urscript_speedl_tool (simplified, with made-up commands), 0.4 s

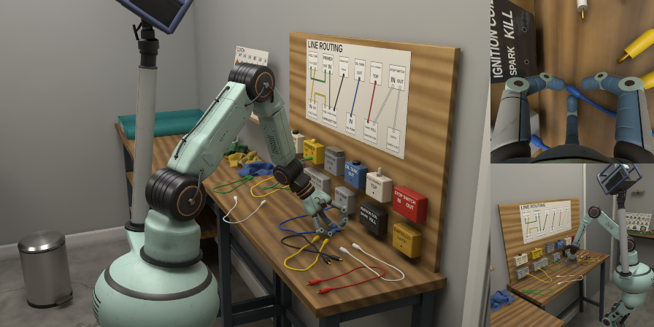R 282 702 1533, 63 76 -17, -73 65 20, 27, tips 0 -20 132, 20 12 132, -18 10 132. Base. Camera 714, -1 29 96, 100 2 0

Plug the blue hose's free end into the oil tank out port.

speedl(in_tool([-0.015, -0.004, -0.089, 0.00, 0.00, 0.00]), a=5)
rq_move(209)
set_thumb([0.000, 0.000, 0.000])
set_index([-0.009, -0.007, 0.000])
set_middle([0.000, -0.002, -0.001])
set_base([0.000, 0.000, 0.000])
